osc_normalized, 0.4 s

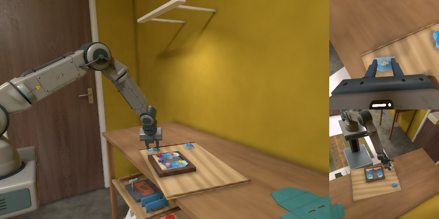R 693 222 37, 28 45 -85, 85 -53 0, 39. Camera 212 -793 423, 48 86 -17, 87 -49 -4

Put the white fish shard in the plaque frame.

[0.001, 0.002, -0.003, 0.000, 0.000, 0.000, 1.00]
